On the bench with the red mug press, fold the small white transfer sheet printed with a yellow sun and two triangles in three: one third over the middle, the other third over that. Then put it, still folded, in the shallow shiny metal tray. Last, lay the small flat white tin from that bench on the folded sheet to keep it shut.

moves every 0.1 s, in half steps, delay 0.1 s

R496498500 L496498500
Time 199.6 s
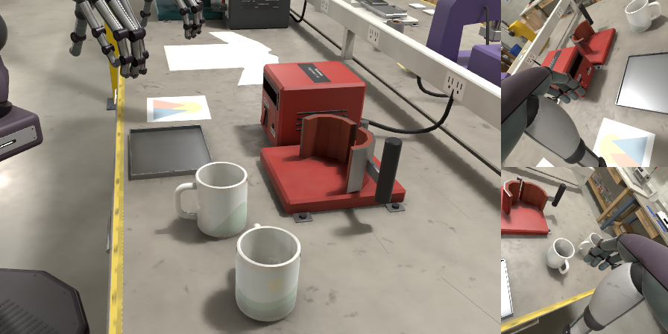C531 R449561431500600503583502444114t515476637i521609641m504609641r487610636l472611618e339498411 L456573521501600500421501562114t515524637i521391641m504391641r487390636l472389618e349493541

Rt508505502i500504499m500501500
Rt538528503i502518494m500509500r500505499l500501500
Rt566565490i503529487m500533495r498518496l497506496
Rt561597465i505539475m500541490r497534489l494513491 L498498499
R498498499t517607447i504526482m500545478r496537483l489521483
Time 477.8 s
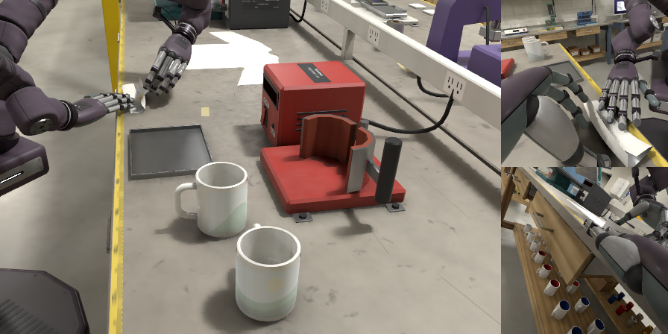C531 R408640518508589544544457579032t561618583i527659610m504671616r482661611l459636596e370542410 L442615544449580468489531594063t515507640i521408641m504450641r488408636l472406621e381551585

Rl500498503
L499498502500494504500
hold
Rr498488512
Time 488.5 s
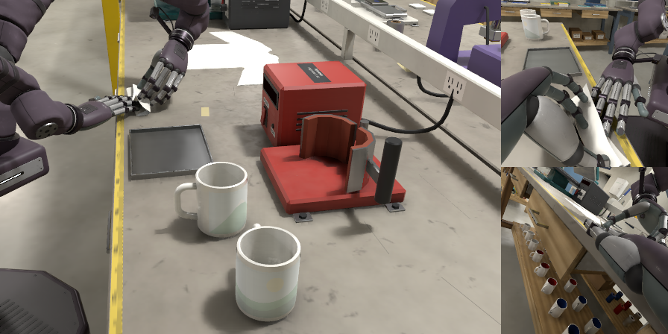C531 R412640514509589544544457579032t561618583i527659610m504671616r482661611l459636596e370545405 L438617537440576477482515597063t515507640i521409641m504451640r488408636l472406621e383545579

Rr499495505l500501500
Rl500501499
Rr499497503
R497498501r499498502
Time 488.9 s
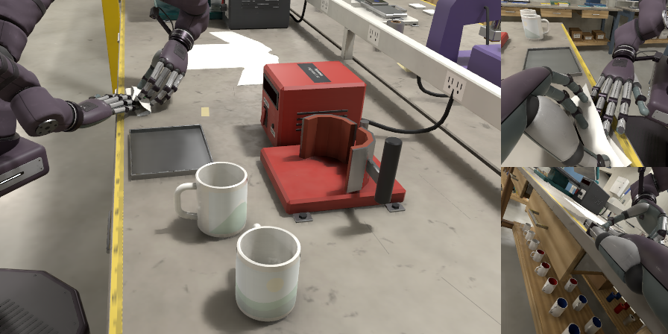C531 R412639514508590544544458579032t561618583i527659610m504671616r482659614l459636597e369544405 L438617537440576476481515597063t515507640i521409641m504451640r488408636l472406621e383545579

Rr499499501l500499501
Rl499503496
Rr499500500l499503495
Rr499501499l499504494
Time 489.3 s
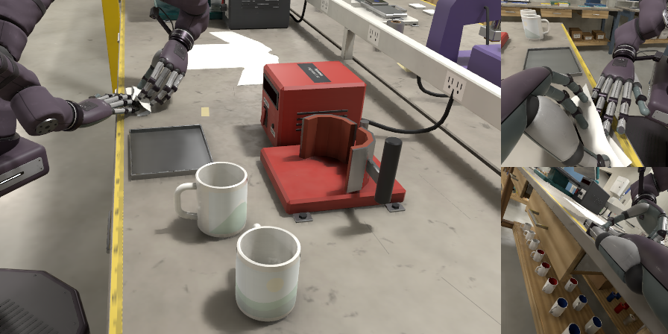C531 R412639514508590544544458579032t561618583i527659610m504671616r482658614l459633600e369543406 L438617537440576476481515597063t515507640i521409641m504451640r488408636l472406621e383545579

R498500499r499501499l499503495
R498498499r499501499l499502497
R498494499r499501498l500499501
R498492499l500502497
R498492499r500502498l500503495
R498492499r500502498l499504494 L497498501
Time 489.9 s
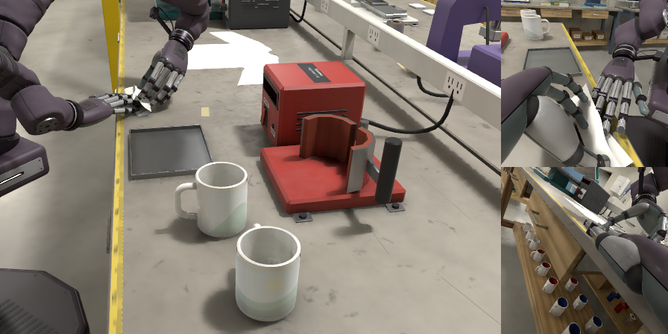C531 R412639514507590543545458579032t561618583i527659610m504671616r481660612l459633600e369543406 L438617537440576476481515597063t515507640i521409641m504451640r488408636l472406621e383545579

Rr501501499l499503495
Rr501500500
hold
Rl500499501
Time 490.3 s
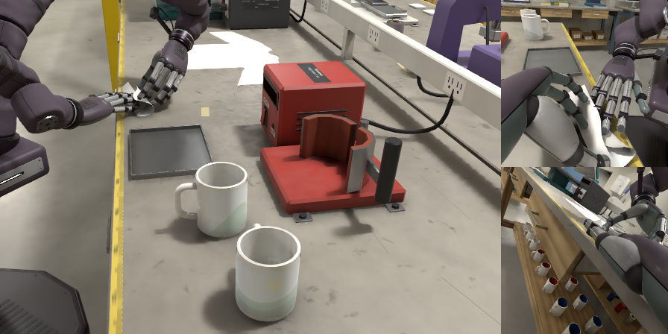C531 R412638514507590543545459579032t561618583i527659610m504671616r482661611l459634599e368543406 L438617537440576476481515597063t515507640i521409641m504451641r488408636l472406621e383545579

Rl500502497
hold
hold
hold
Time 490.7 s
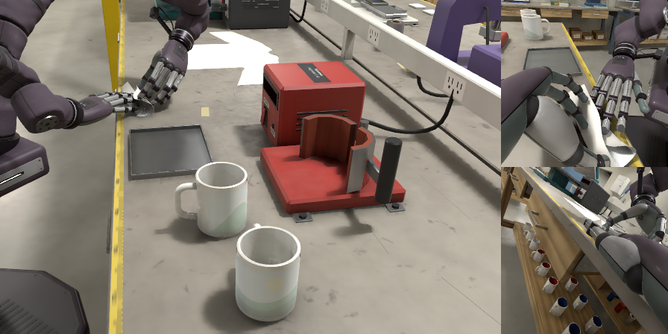C531 R412638514507590543545458579032t561618583i527659610m504671616r482661611l460633601e368543406 L438617537440576476481515597063t515507640i521409641m504450641r488408636l472406621e383545579

R495498502
hold
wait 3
R498502499
R498506499
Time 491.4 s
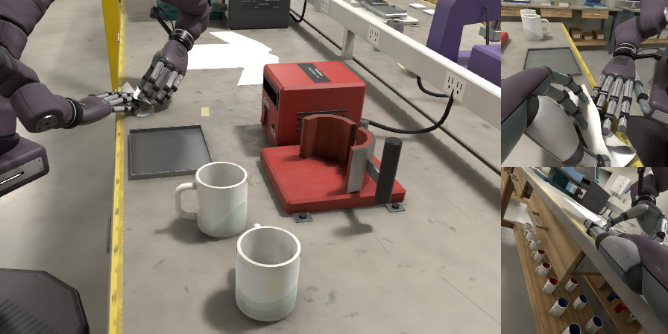C531 R412638514507590543545459579032t561618583i527659610m504671616r482661611l460633601e368542406 L438617537440576476481515597063t515507640i521409641m504450641r488408636l472406621e383545579

R498512499
R498512499
R496510500l499503495
R496508500l498503495
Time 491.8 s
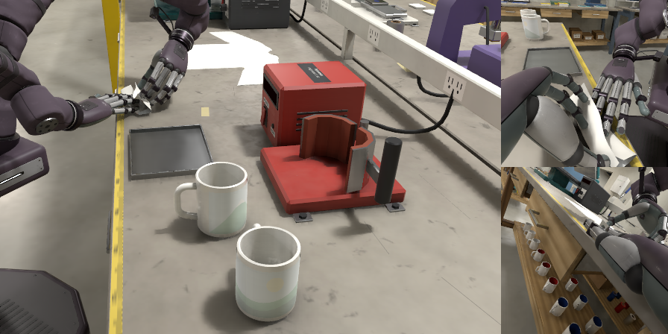C531 R412639514507590543544458579032t561618583i527659610m504671616r482661611l460634599e369543406 L438617537440576476481515597063t515507640i521409641m504450641r488408636l472406621e383545579

Rl499499499
Rl499500499
Rl499500498
Rl499500497
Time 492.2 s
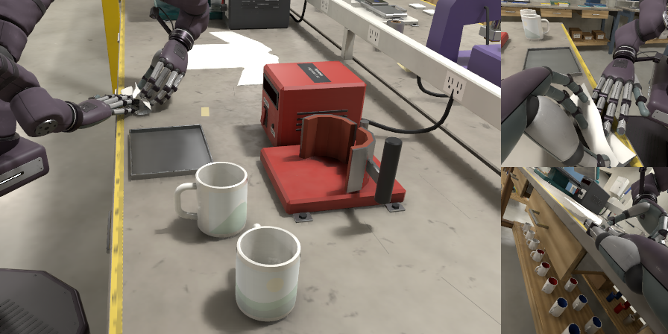C531 R412640515508590544544458579032t561618583i527659610m504671616r482661611l459635598e369544406 L438617537440576476481515597063t515507640i521409641m504450641r488408636l472406621e383545579

Rl498504492
Rl498504491
R498500499l499503496
R498502499l501499503
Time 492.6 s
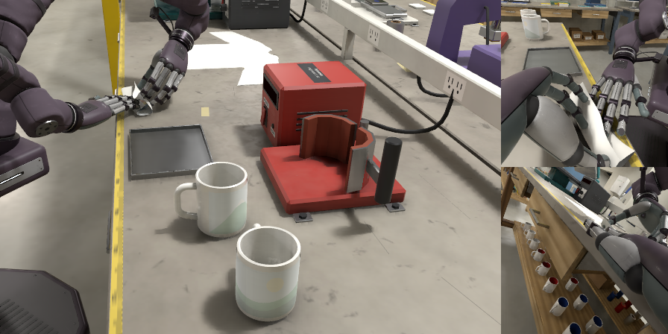C531 R412640515507590543545458579032t561618583i527659610m504671615r482662610l457639590e369544406 L438617537440576476481515597063t515507640i521409641m504450641r488408636l472406621e383545579

Rm501499501r500499501
Rl501498504
R498502499l500499503
Rm500498502r499498502
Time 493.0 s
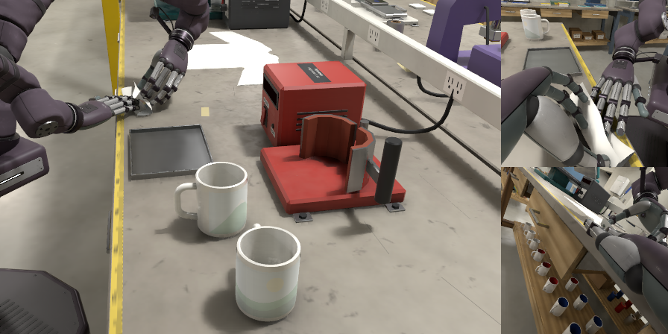C531 R412640514507590544544458579032t561618583i527659610m504672615r482662610l458637595e370544406 L438617537440576476481515597063t515507640i521409641m504450641r488408636l472406621e383545579

R496504500
Rm500498503r499498503l500500499
Rm500498503
Rl500499500
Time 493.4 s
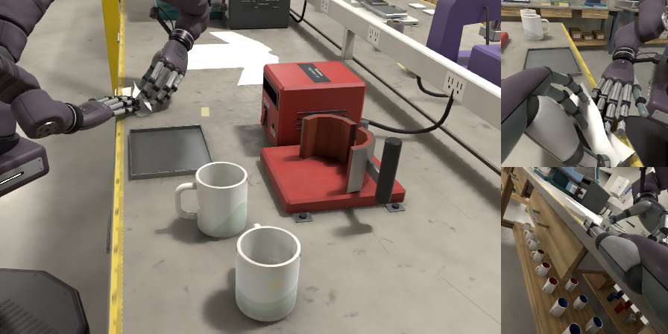C531 R412641515508590544544458579033t561618583i527659610m504672615r482663609l458637595e370544406 L438617537440576476481515597063t515507640i521409641m504450641r488408636l472406621e383545579

R498502499m501497504r499497504l501498502
Rm501496504r500496504
hold
Rr499496504
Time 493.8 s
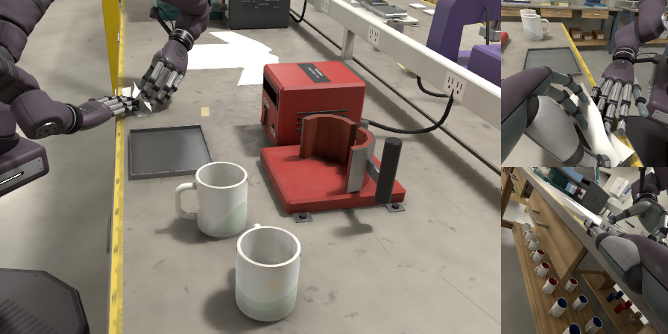C531 R412641515508589544544457579032t561618583i527659610m505671616r482662610l459636595e370545406 L438617537440576476481515597063t515507640i521409641m504450641r488408636l472406621e383545579

hold
Rl500499502 L496498498
L496498498501498498500
Rr499496504 L494498499501494498500
L492496498502490496500
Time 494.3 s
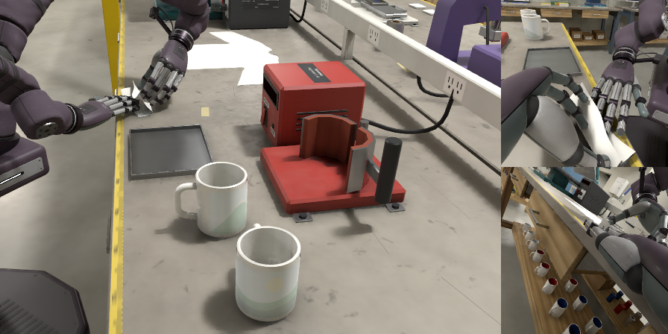C531 R412640515508589544544457579032t561618583i527659610m505671616r482662610l459637596e370545406 L438617537440576476481515597063t515507640i521409641m504450641r488408636l472406621e383545579

Rm500497503 L489496499502488496500
L489496499503486495500
Rr498496504 L489496499501484494500
L488496501499484493500
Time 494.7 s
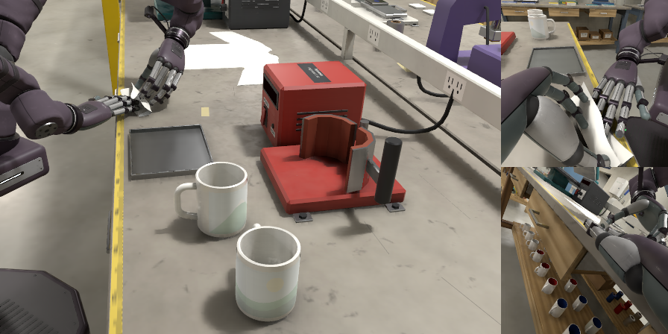C531 R412640515508589544544457579032t561618583i527659610m505670616r482661610l458636596e370545406 L437617537444578473474515596063t515507640i521409641m504450641r488408636l472406621e379541578

Rm499497503r498496505 L488496501499484493500
Rl500498502 L488496501497484492500
L491498500497486492500
L491498500497488492500
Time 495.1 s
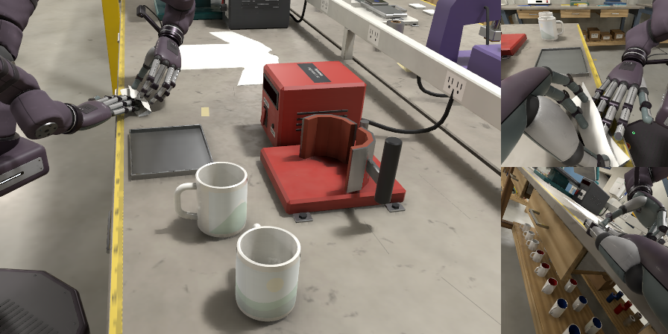C531 R412640515508589544544457579032t561618583i527659610m504670616r481661611l458636596e370545405 L436616537450580468467517593063t515507640i521409641m504450641r488408636l472406621e374538577

Rm500498503r499496504 L493500501497492494500e483488493
Rl501499501 L494500499498494495500
L496500500497496496500
hold
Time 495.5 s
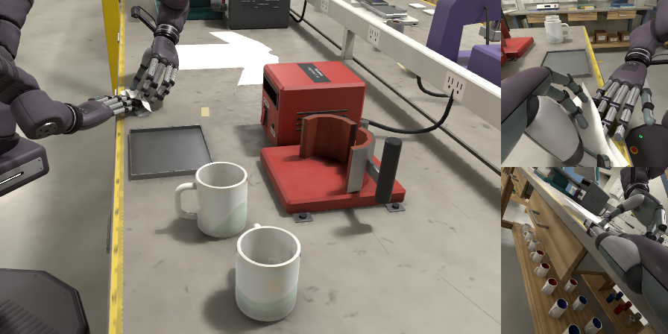C531 R412640515508589544544457579032t561618583i527659610m504670617r481661611l458636596e370545405 L435617537453581465464519592063t515507640i521409641m504450641r488408636l472406621e372537576

Rm500498502
hold
hold
Rm500499502 L496498498498498499500
L496500498497498496500
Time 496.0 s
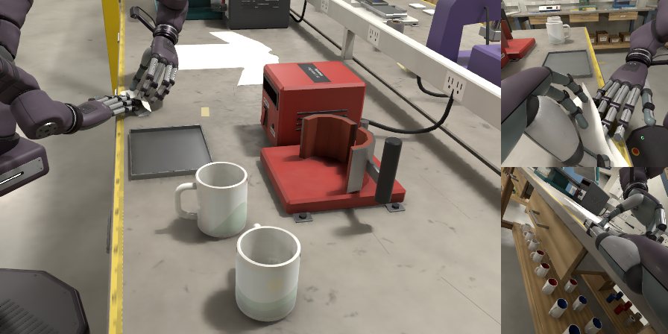C531 R412640515508589544544457579032t561618583i527659610m504670617r482661611l459636596e370545405 L435617537454581464464520591063t515507640i521409641m504450641r488408636l472406621e372537576

L495500497497496494500
L494500499496494491500
L494502499494492490500
L492504498494492490500
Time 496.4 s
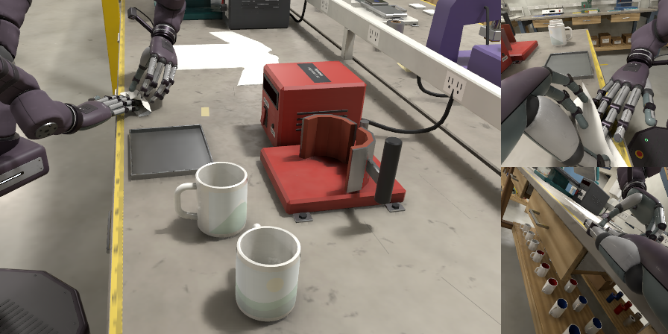C531 R412640515508589544544457579032t561618583i527659610m504671617r482661611l459636596e370545405 L435617537458582461462523590063t515507640i521409641m504451641r488408636l472406621e369536576

Rr500496504 L492504498492492489500
Rm500499501 L494504499494492490500
L495504497494494490500
Rm500499500 L495504497496496491500
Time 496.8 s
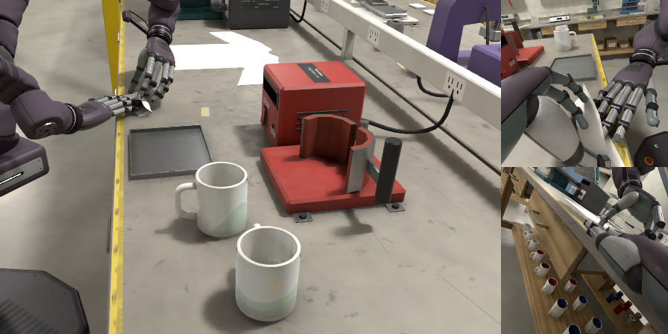C531 R412640515508589544544457579032t561618583i527659610m504670617r482661611l459636596e370545405 L435617537464583457460528587063t515508640i521409641m504451640r488408636l472406621e366537578

Rr499496505
L496502498
hold
hold
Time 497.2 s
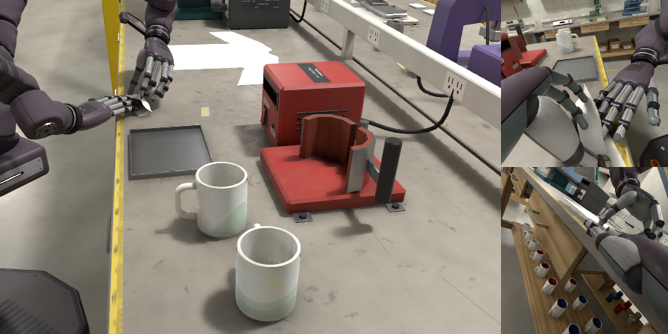C531 R412641514509589544544457579032t561618583i527659610m504670617r482662611l459636596e370545405 L435618537466583456460530587063t516508640i521409641m504452640r488408636l472406621e364537578

hold
Rm499500500
hold
Rm500500499 L496500498
Rm500501499
hold
Rr499495505
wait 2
Rm500501499
Rr499495506l501499502
hold
Rm500501499
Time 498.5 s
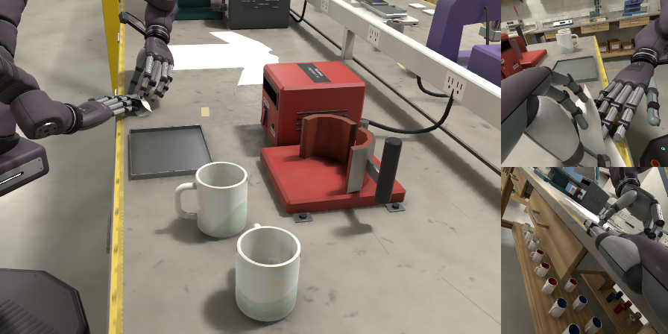C531 R412641514509589544544457579032t561618583i527659610m504670617r482662610l459637596e370545405 L435617537467583456460530587063t516508640i521409641m504452640r488408636l472406621e364537578

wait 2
R497498501m500502498r499494506
R497494501l500498502
R498488499
R498486499
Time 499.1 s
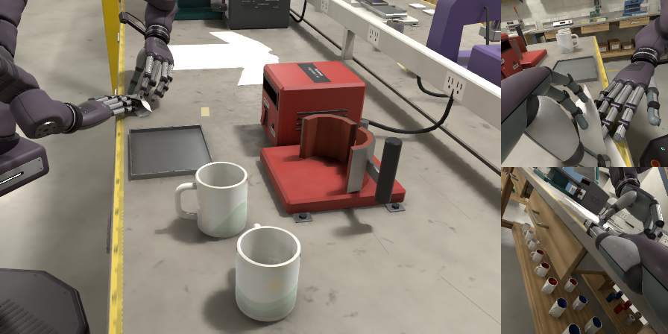C531 R412640515508589544544457579032t561618583i527659610m504670617r481661612l459636597e370544406 L435617537467583456460530587063t516508640i521409641m504452640r488408636l472406621e364537578

R498486499
R498486499l500501499
R497488496m501503496r500498502l500501498
R495490493r500499501
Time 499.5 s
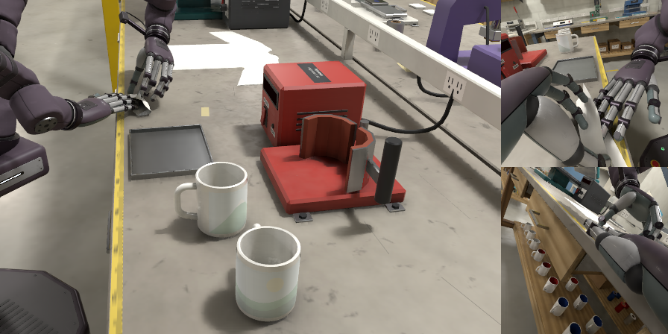C531 R411638514507590543545459579031t561618583i527659610m503669619r481657615l459635597e368542406 L435617536466583456460530587062t517507640i521409641m504451640r488408636l472406621e364537578

R490492485m501504495r500501499
R485494476m501504495r500503497 L498500499
R482496470r500504496
R478498464
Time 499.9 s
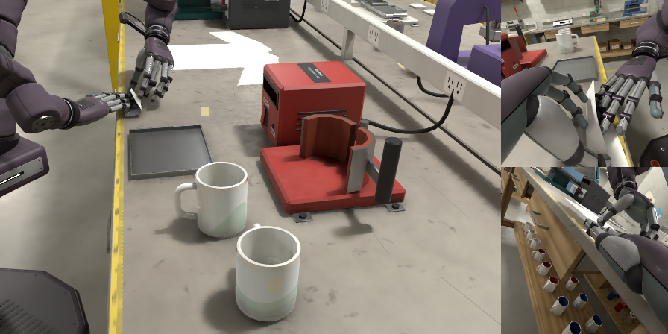C531 R410637512507590543545459579033t561618583i527659610m504672614r481659613l459636596e367542405 L434618536466583456460530586062t516507640i521409641m504451641r488408636l472406621e364537578

R478496459m500499501 L498500499
R481494458m499498503
R499498502
L496500498
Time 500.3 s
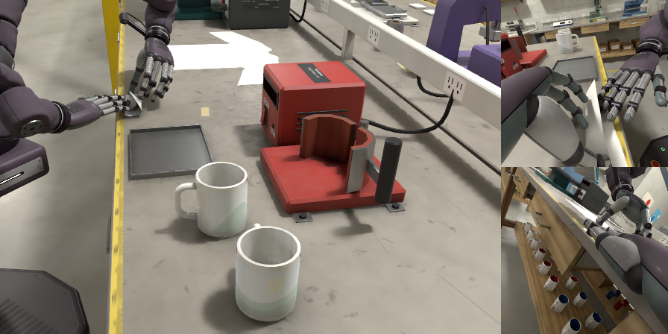C531 R407637506507590543545458579033t561618583i527659610m504672615r481661611l459636596e364541399 L435618536466583455460530586062t516507640i521409641m504450641r488408636l472406621e364537578

R505502521m500499501
hold
hold
hold
R498504499 L498500499
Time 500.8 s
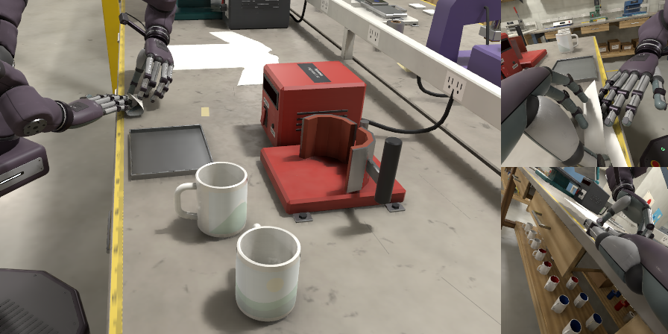C531 R408637509507590543545459579032t561618583i527659610m504671616r481661611l459636596e365541401 L434618536466583456460530586063t515507640i521409641m504450641r488408636l472406621e364537578

R498508499
R497512501
R497514501 L498500499
R498512499
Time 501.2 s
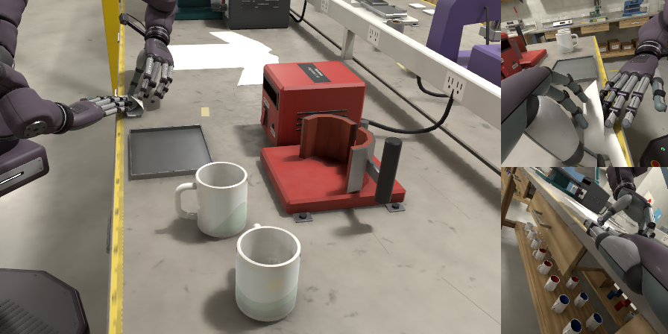C531 R408639509507590543545458579032t561618583i527659610m504671616r481661611l459636596e366542401 L434618536466583456460530586063t516507640i521409641m504450641r488408636l472406621e364538578

R498498499 L498502499
hold
hold
hold
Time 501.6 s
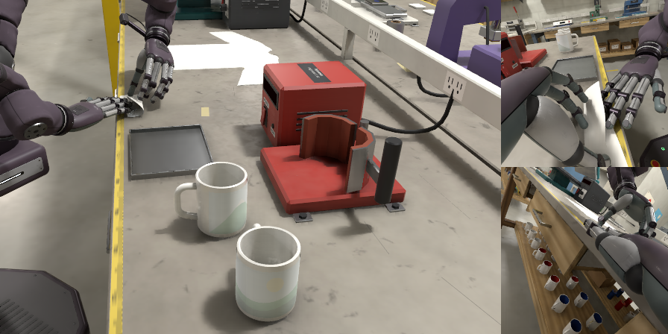C531 R408639509507590543545458579032t561618583i527659610m504671616r481662611l459636596e366542401 L435618536466583456460530587063t516507640i521409641m504450641r488408636l472406621e365538578

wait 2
R498500499
R498502499
R498504499
R498504499
R498504499
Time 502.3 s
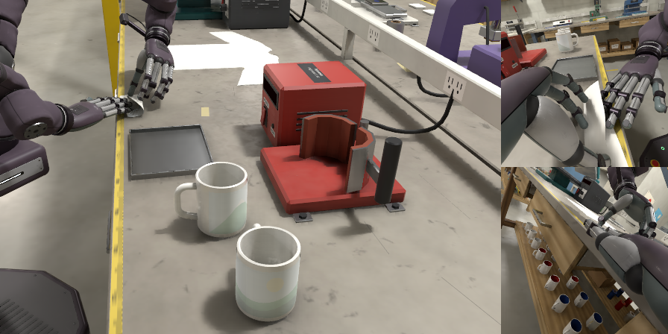C531 R408639509507590543545459579032t561618583i527659610m504671616r481661611l459636596e366543401 L435618536466583456460530587062t516507640i521409641m504450641r488408636l472406621e365538578

R498504499
R498504499
hold
R498498499
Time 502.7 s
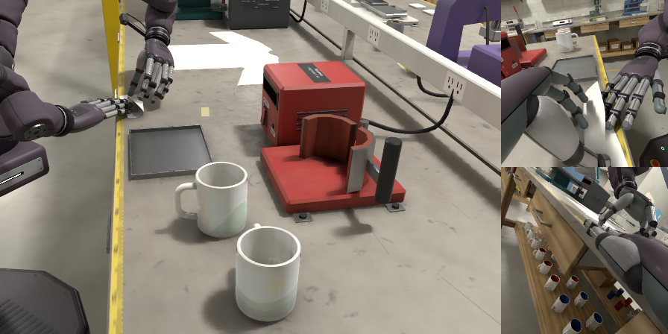C531 R408640509507590543545458579032t561618583i527659610m504671616r481662610l459636596e367543401 L435618536466583456460530587062t516507640i521409641m504450641r488408636l472406621e365538578

hold
Rr501498501
hold
Rr500498501
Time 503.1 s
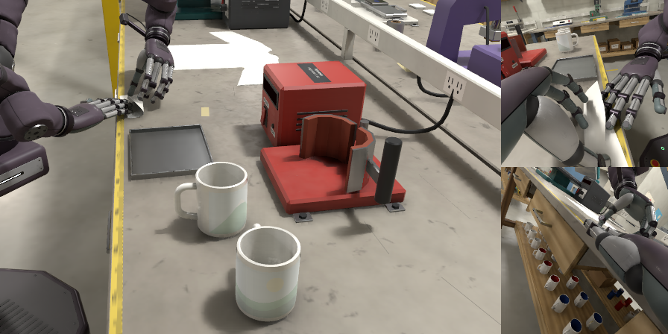C531 R408640509507590543545458579032t561618583i527659610m504671616r482661610l459636596e367543401 L435618536466583456460530587062t516507640i521409641m504450641r488408636l472406621e365538578

Rr500499502
hold
L496500500501500498500
L494500499505502498500
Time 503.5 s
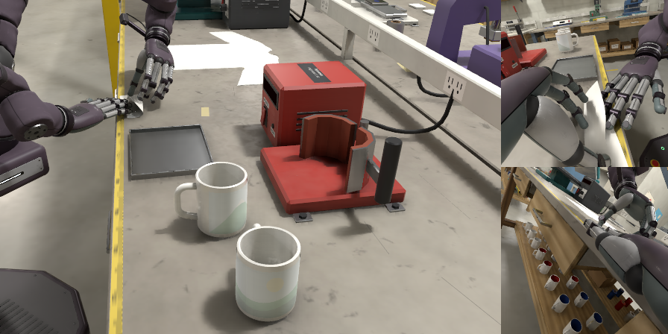C531 R408640509507590543545458579032t561618583i527659610m504671616r482661611l459636596e367543401 L435618536466583456460530587062t516507640i521409641m504450641r488408636l472406621e365537578

Rr499499501 L494502499508506497500
L493502496513508498500
L494502495514508496500
L494504495515508497500
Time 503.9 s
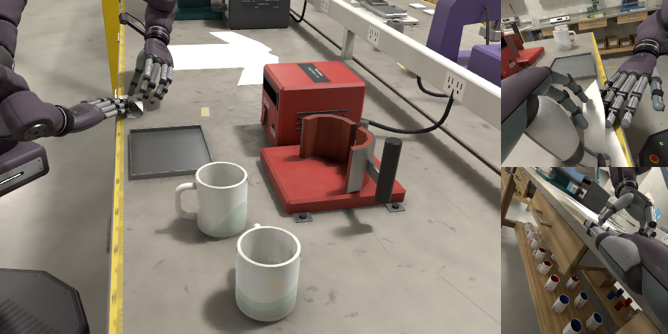C531 R408640509507590543544458579032t561618583i527659610m504671616r482661611l459636596e367543401 L434619536466585461462526589062t516506640i521409641m504450641r488408636l472406621e365535576

L492504494515508497500
L494506495515508497500
L494506495514506498500
L496504495512506499500
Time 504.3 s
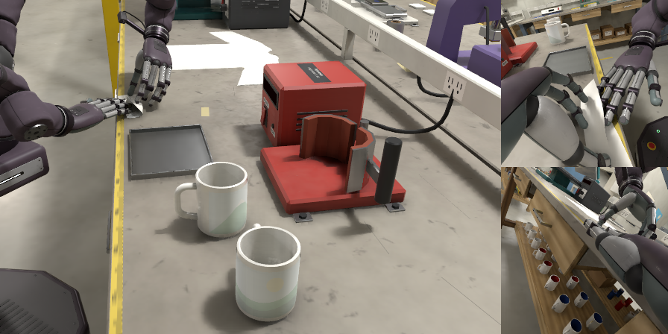C531 R408640509507590543544458579032t561618583i527659610m504671616r482661611l459636596e367543401 L434619536466589469466519592062t516506640i521409641m504450641r488408636l472406621e366532572

hold
hold
hold
R498496499
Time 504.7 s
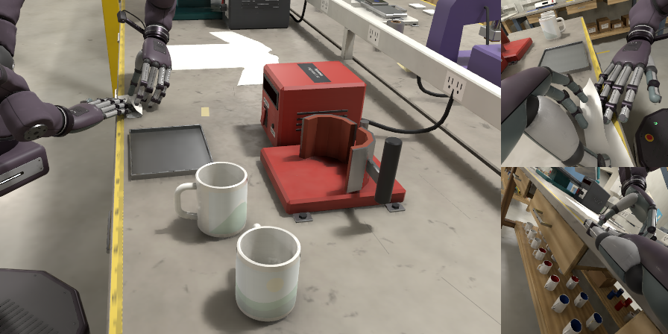C531 R408640509507590543544458579032t561618583i527659610m504671616r482661611l459636596e367543401 L434620536466590473468516593062t516507640i521409640m504450641r488408636l472406621e366531571

R499494497
R497492494
R498492487
R499494481r499501499
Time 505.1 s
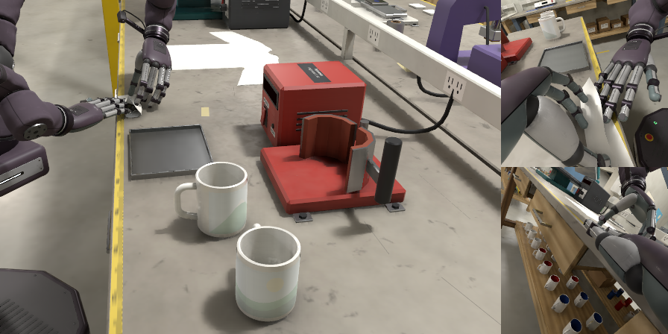C531 R408639508507590543545458579032t561618583i527659610m504671616r482660612l459636596e366543400 L434620536465590473468516593062t516507640i521409640m504450641r488408636l472406621e366531571

R500496475
R496496469
R494496465r499501499
R492498460r500501499
